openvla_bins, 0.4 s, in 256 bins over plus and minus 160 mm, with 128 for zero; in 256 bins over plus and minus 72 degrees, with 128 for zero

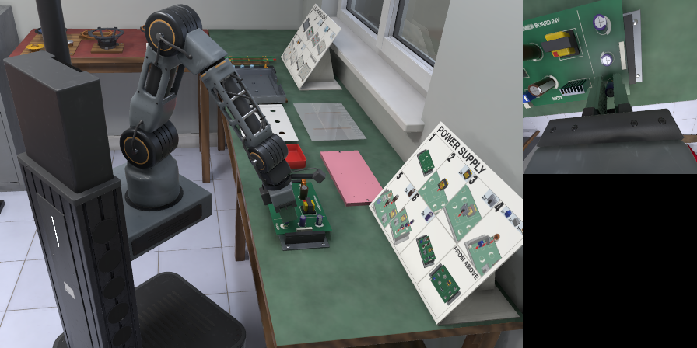R 67 99 1198, 28 78 56, 16 53 -83, 14. Base. Camera 790, 5 -84 -53

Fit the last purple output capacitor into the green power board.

127 133 130 128 128 128 1 128 128 128
